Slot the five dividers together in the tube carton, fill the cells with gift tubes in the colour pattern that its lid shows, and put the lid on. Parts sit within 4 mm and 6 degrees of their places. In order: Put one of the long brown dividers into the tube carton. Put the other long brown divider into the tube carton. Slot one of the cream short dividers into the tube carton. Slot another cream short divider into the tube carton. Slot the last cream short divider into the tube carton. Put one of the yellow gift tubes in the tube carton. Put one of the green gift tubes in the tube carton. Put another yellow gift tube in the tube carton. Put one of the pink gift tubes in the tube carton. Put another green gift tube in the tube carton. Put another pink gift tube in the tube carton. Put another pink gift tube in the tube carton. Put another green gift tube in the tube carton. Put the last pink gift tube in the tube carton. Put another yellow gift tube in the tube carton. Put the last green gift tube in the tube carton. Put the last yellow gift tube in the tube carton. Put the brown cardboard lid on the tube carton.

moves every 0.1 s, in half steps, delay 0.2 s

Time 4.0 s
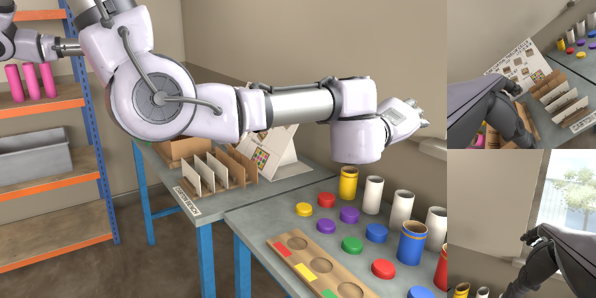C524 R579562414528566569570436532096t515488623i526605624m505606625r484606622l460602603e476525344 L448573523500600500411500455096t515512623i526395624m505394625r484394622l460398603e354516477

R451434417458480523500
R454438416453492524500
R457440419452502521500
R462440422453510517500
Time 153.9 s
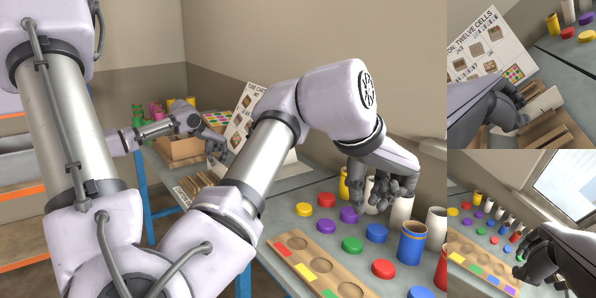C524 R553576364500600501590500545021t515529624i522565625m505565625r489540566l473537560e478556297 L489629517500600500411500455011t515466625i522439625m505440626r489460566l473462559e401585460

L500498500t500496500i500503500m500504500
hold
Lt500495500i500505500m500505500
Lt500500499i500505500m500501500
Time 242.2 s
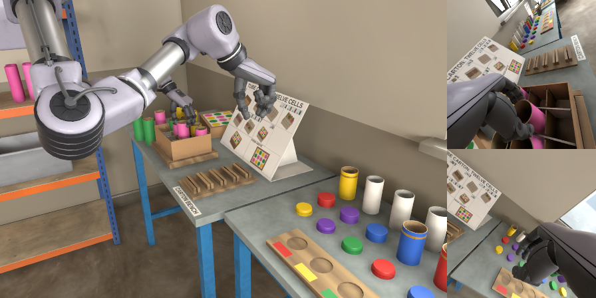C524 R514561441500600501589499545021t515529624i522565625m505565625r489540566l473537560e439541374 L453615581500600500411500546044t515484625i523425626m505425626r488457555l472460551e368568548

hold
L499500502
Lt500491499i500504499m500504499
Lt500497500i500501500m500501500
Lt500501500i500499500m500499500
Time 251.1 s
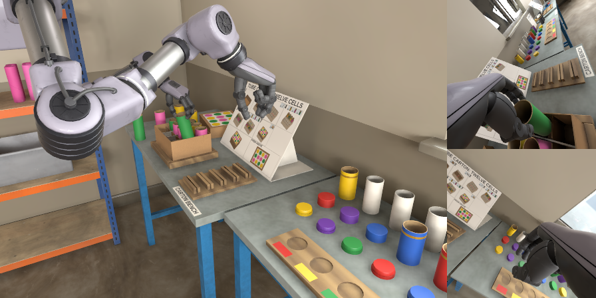C524 R514561441500600501589500545021t515529624i522565625m505565625r489540566l473537560e439541374 L455601565515599507412511546044t514484624i523425626m505425626r488457555l472459551e365570529

L528552519490498520500
L521562514493500517500
L509562505495500511500t502488498
L504554501499500504500
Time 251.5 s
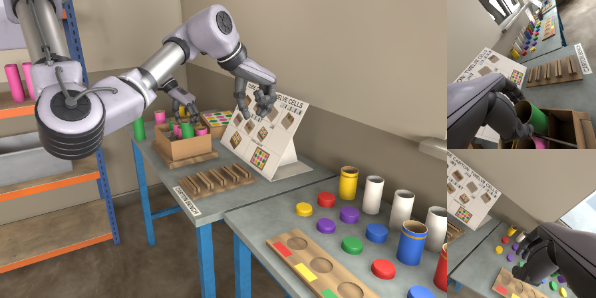C524 R515561441500600501589499545021t515529624i522565625m505565625r489540566l473537560e439541374 L459610568504600501411503545044t514484624i523425626m505425626r488457555l472459551e371569534

L500532500
hold
L500500500
hold
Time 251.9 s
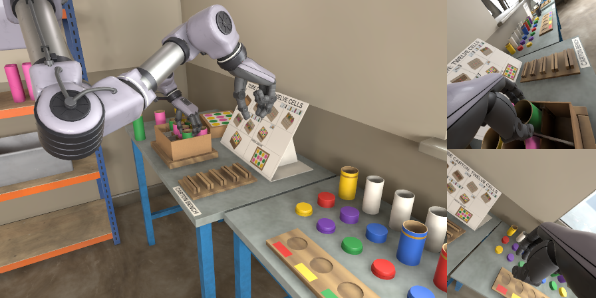C524 R514561441500600501589500545021t515529624i522565625m505565625r489540566l473537560e439541374 L460619568501600500411501546044t515484624i523425626m505425626r488457555l472459551e374569536

Lt501491499i500504499m500504499
Lt500497500i500501500m500501500
Lt500501500i500499500m500499500
hold
Lt500501500i500499500m500499500
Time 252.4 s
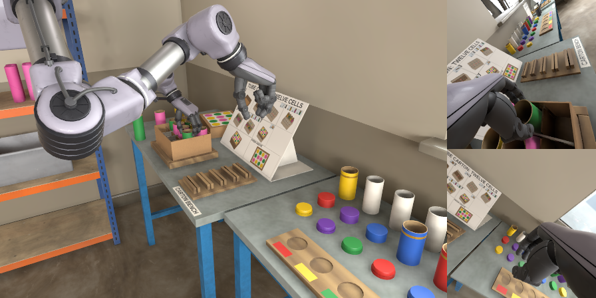C524 R514561441500600501589500545021t515529624i522565625m505565625r489540566l473537560e439541374 L460619568501600500411501546044t515484624i523425625m505425626r488457555l472459551e374569536

Lt500501500i500499500m500499500
Lt500503500i500497500m500497500
Lt500504500i501494500m500494500r500501503l500501502
Lt500503500i500495500m500495500r500501505l501502505
Lt501500500r500501505l501503505
L500498500r500501505l500502505
L500482500t500499500r500501505l500501504
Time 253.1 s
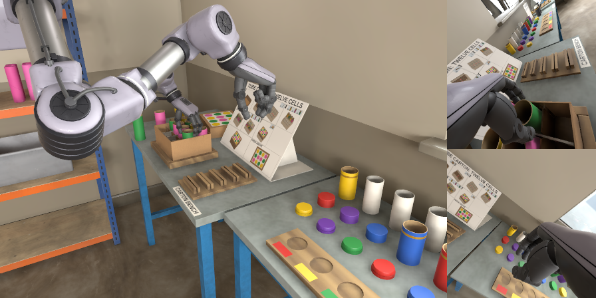C524 R514561441500600501589499545021t515529624i522565625m505565625r489540566l473537560e439541374 L460619568501600500411501546056t515489624i524418626m505418626r488458558l472461553e374569536

L499468504r500501505
L491466518r500501503
L481476536t500502500i500499500m500499500
L465484561t500505500i500495500m500495500
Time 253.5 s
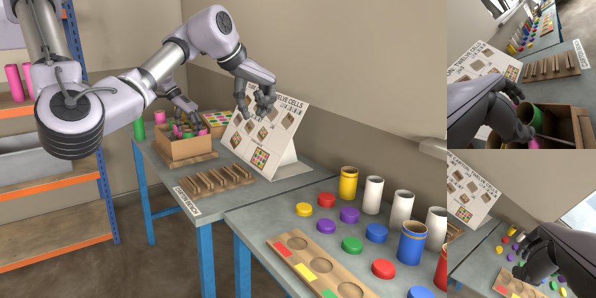C524 R514561441500600501589500545021t515529624i522565625m505565625r489540566l473537560e439541374 L460616568501600500411501546055t515488624i524418626m505418626r489459564l473463559e374569536

L455488581500498500500
L448494591499496502500
L448496593
L447498595500496500500
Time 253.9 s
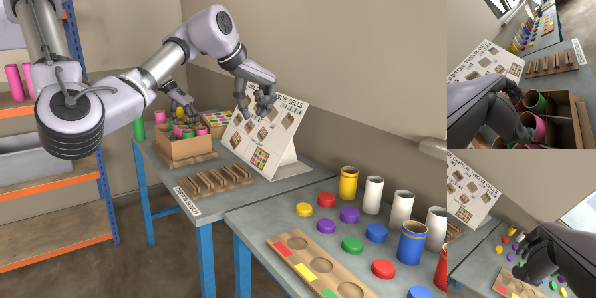C524 R515561441500600501589499545021t515529624i522565625m505565625r489540566l473537560e439541374 L454612579501600500411501545063t515492624i524414626m505414626r489460566l473463559e367568547

L446498599
L445500596500498500500
L447500595500498500500
L447500595500496500500
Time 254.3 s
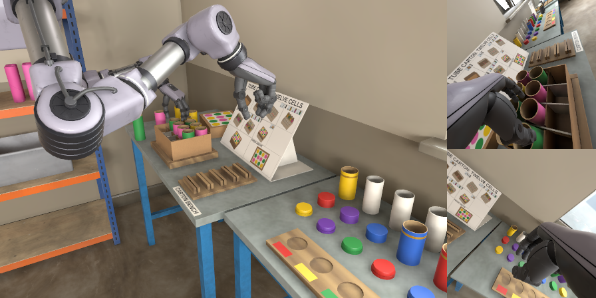C524 R514561441500600501589499545021t515529624i522565625m505565625r489540566l473537560e439541374 L443611599501600500410500543065t515493624i524413626m505413626r489460566l473463559e356563565

L447500595500496500500
L446502597499496502500
L449504595500496500500
L451506590500496500500
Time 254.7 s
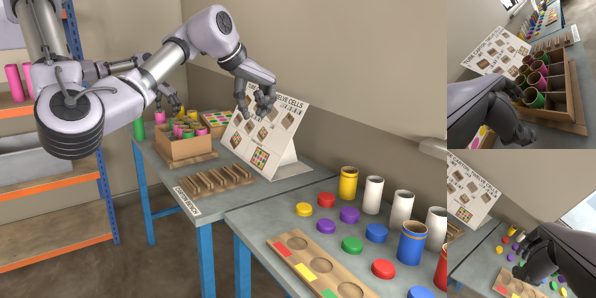C524 R514561441500600501589499545021t515529624i522565625m505565625r489540566l473537560e439541374 L432611618500600500409500541065t515493624i524413626m505413626r489460566l473463559e349554580

L453506580
L465508563
L475510543
L489508517
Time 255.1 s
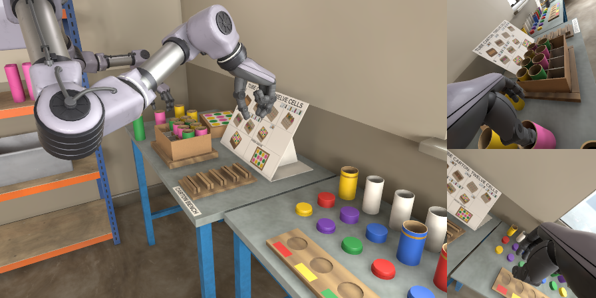C524 R514561441500600501589499545021t515529624i522565625m505565625r489540566l473537560e439541374 L421612636500600500408500539065t515493624i524413626m505413626r489460566l473463559e349546590

L496504505
hold
hold
L502512501
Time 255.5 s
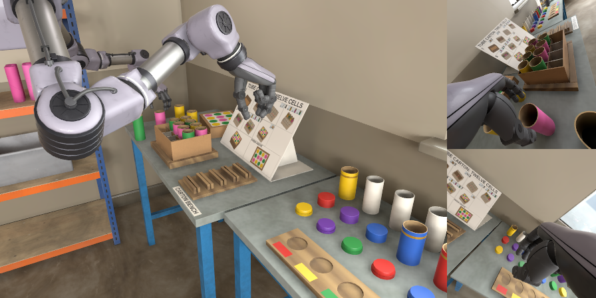C524 R514561441500600501589500545021t515529624i522565625m505565625r489540566l473537560e439541374 L418614642500600500408500539065t515493624i524413626m505413626r489460566l473463559e351545592

L502526499t500497500i500501500m500502500
L502530499t500494500i500504500m500505500
L500526500t500491500i499508500m500509500
L499518502t500489500i499510500m500510500
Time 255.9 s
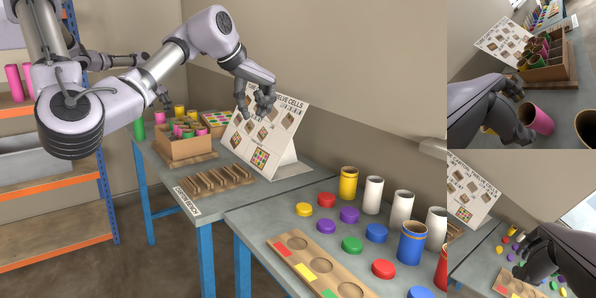C524 R514561441500600501589499545021t515529624i522565625m505565625r489540566l473537560e439541374 L419617642500600500408500539063t515492624i524413626m505414626r489460566l473463559e353545591

L500510500t500489500i499511500m500511500
Lt500492500i500505500m500506500
Lt501499500i500501500m500501499
Lt501494499i500502499m500502498r500500499l500500499
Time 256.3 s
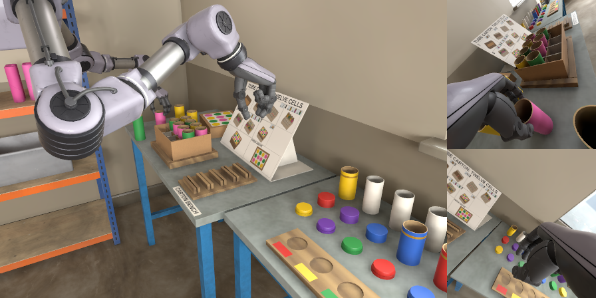C524 R514561441500600501589499545021t515529624i522565625m505565625r489540566l473537560e439541374 L419620642500600500408500539045t515484625i523423626m505424626r489460566l473463559e356546591

Lt501490498i500505499m500505498r500500497l500500497
Lt501489498
Lt501488498i499507499m500507499r500500497
Lr500500497l500500498
Ll500500498
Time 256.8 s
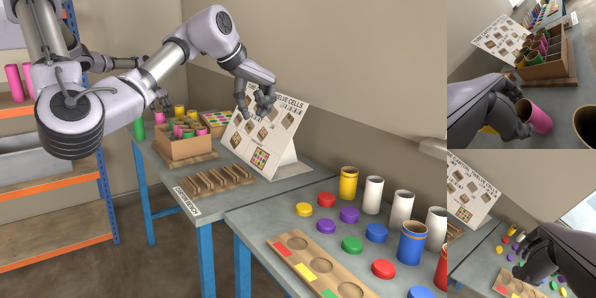C524 R514561441500600501589500545021t515529624i522565625m505565625r489540566l473537560e439541374 L418620642500600500408500539044t515483624i523423625m505424625r489460563l473463556e356546591

Lr500500497l500500498
L501488498r500499497l500499498
L501464498
L501432498
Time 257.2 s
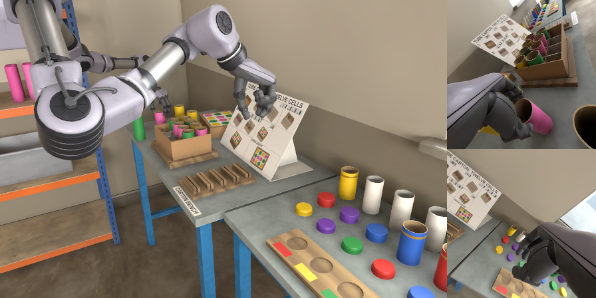C524 R514561441500600501589499545021t515529624i522565625m505565625r489540566l473537560e439541374 L418620642500600500408500539044t515483624i523423625m505424625r489460560l473463554e356546591

L502408494r500499498l500499498
L504394480
L508392465
L513404443498512499500t500488498r500499499l500499499
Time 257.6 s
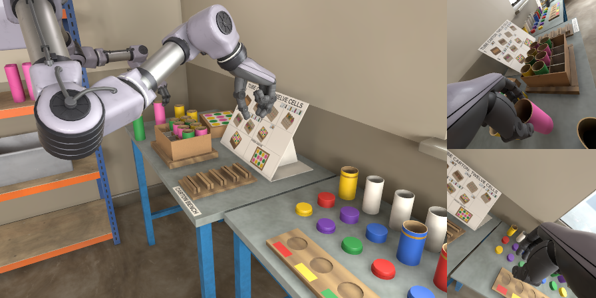C524 R514561441500600501589499545021t515529624i522565625m505565625r489540566l473537560e439541374 L419605641500600500408500539044t515483624i523423625m505424625r488459557l473461552e348543593

L519424422498530499500
L522446402498544499500
L523476392498546499500
L526492389498546499500
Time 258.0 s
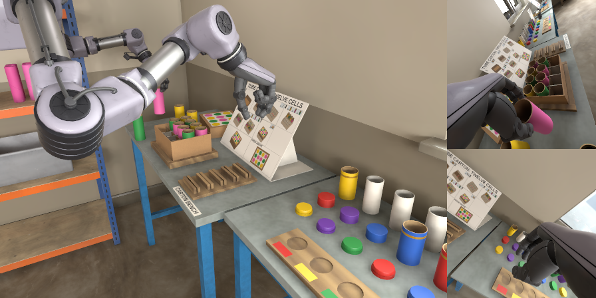C524 R514561441500600501589500545021t515529624i522565625m505565625r489540566l473537560e439541374 L422587628500600501414499551044t514483624i523424625m505424626r488457556l472460551e336536596

L525500395498544501500
L523500409498536499500
L518502432
L509504461
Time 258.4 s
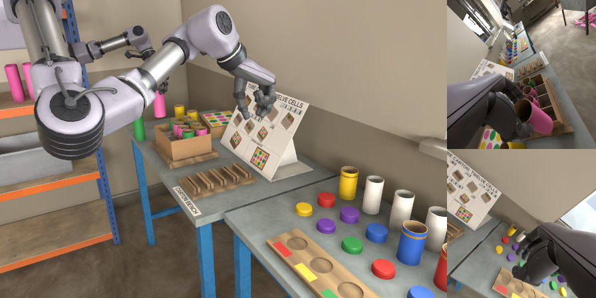C524 R514561441500600501589500545021t515529624i522565625m505565625r489540566l473537560e439541374 L427585606500600500434500575044t514483624i523424625m505424626r488457556l472460551e341543591

L503502482
hold
L500500500
hold
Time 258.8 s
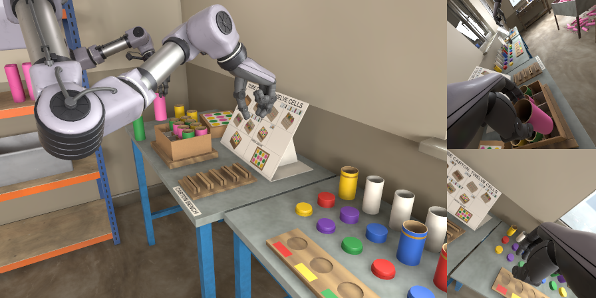C524 R514561441500600501589499545021t515529624i522565625m505565625r489540566l473537560e439541374 L428585599500600500437500578044t514483624i523424625m505424626r488457556l472460551e343549586

L502506501
L500516500
L502530501501500498500
L504542501t502489498
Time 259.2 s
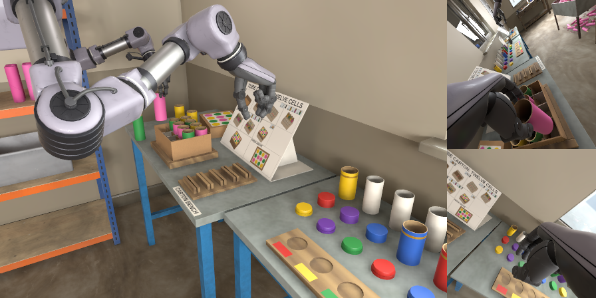C524 R514561441500600501589499545021t515529624i522565625m505565625r489540566l473537560e439541374 L428586599500600500437500578044t514483624i523424625m505424626r488457556l472460551e344549586

L503544503
L499542504
L494534505
L491528503
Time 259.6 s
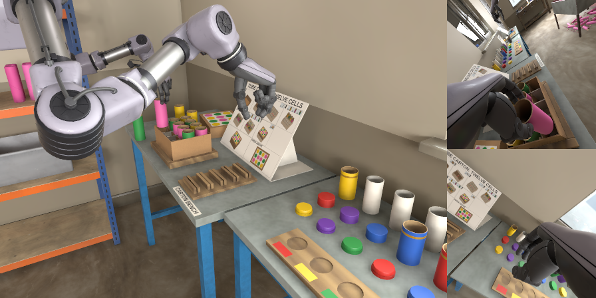C524 R514561441500600501589500545021t515529624i522565625m505565625r489540566l473537560e439541374 L429594599501600500437501578044t515483624i523424625m505425625r488457556l472460551e345552582

L493524502
L498522501
L500526500
L502534499
